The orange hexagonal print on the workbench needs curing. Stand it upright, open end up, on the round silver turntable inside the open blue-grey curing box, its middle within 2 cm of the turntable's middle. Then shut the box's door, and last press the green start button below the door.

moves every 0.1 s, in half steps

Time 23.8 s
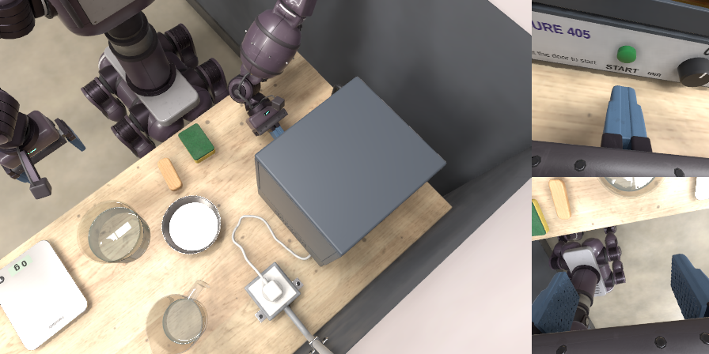C573 R400672311500600500423500436094e316644319 L513739347559542431424500435000e524655423

hold
L493486508500500500540
L485470520498500499540
L475452530498500499540
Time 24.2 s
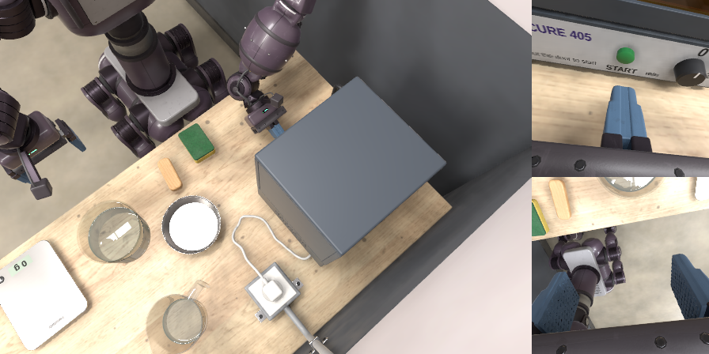C573 R400672311500600500423500436094e316644319 L511736349559542431424500435000e524653424

L471444537500500500540e500450519
L473448531500500500540
L480464521500500500540
L491484509502500501540
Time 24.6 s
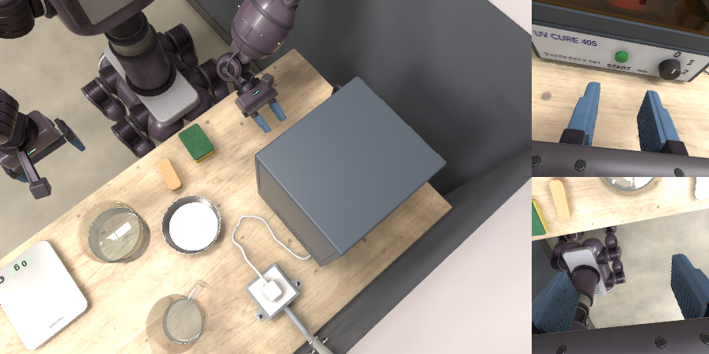C573 R400672311500600500423500436094e316644319 L506726356559542431424500435047e524645427

L499494502500500500540
L500500500500500500532
hold
L500500500
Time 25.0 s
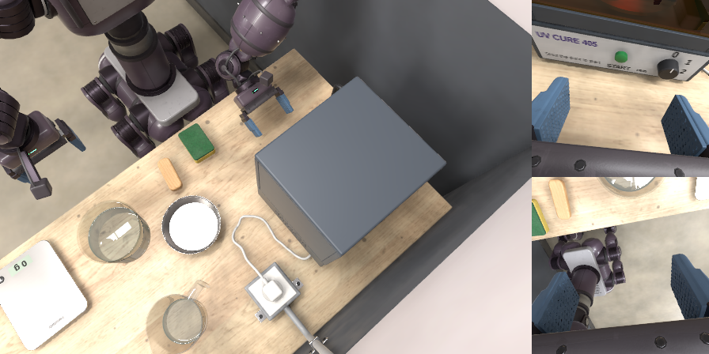C573 R400672311500600500423500436094e316644319 L506726356559542431424500435094e524644428

hold
hold
hold
hold
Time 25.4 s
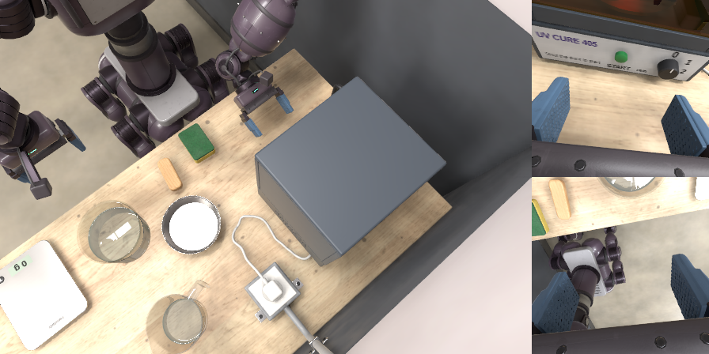C573 R400672311500600500423500436094e316644319 L506726356559542431424500435094e524644428

hold
hold
hold
hold
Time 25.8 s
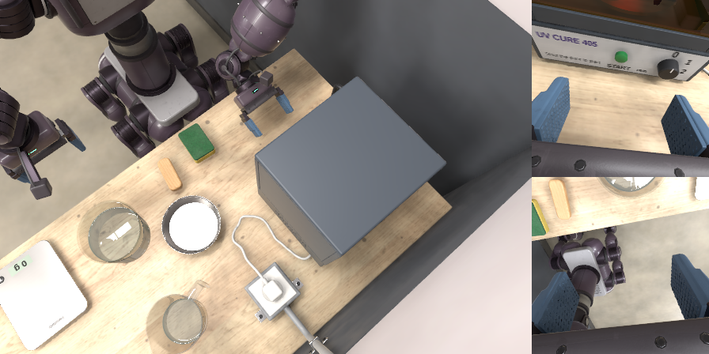C573 R400672311500600500423500436094e316644319 L506726356559542431424500435094e524644428

done
